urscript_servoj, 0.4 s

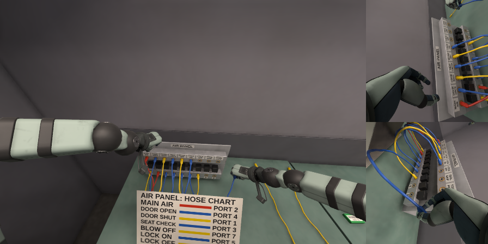R joints 114 56 37 108 9 2 -112, 529 -225 997, 35 -7 -93, 44 89 9, 3, tips 13 28 105, 13 50 106, 6 38 53, -8 36 47. L joints 154 36 41 128 43 12 -55, 497 179 1202, 35 32 -88, -77 63 -7, 17, tips 12 -19 105, 13 -60 105, 5 -36 62, -8 -34 55. Torso joints 847. Base. Camera 142 8 1598, 81 9 -58, 11 -99 0
servoj([1.9929, 0.9772, 0.6513, 1.8852, 0.1643, 0.0302, -1.9608]) # right
rq_move(246) # right
set_thumb([0.013, 0.028, 0.105]) # right
set_index([0.013, 0.050, 0.106]) # right
set_middle([0.006, 0.038, 0.053]) # right
set_ring([-0.008, 0.036, 0.047]) # right
servoj([2.6900, 0.6346, 0.7071, 2.2408, 0.7470, 0.2055, -0.9515]) # left
rq_move(201) # left
set_thumb([0.012, -0.019, 0.105]) # left
set_index([0.013, -0.060, 0.105]) # left
set_middle([0.005, -0.036, 0.062]) # left
set_ring([-0.008, -0.034, 0.055]) # left
set_torso([0.847])
set_base([0.000, 0.000, 0.0000])

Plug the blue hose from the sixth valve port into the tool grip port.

servoj([2.0169, 0.9190, 0.6733, 1.8746, 0.1689, -0.0585, -1.9609]) # right
rq_move(255) # right
set_thumb([0.014, 0.040, 0.101]) # right
set_index([0.015, 0.038, 0.102]) # right
rq_move(200) # left
set_thumb([0.012, -0.018, 0.105]) # left
set_middle([0.005, -0.036, 0.063]) # left
set_ring([-0.008, -0.034, 0.054]) # left
set_base([0.000, 0.000, -0.0003])
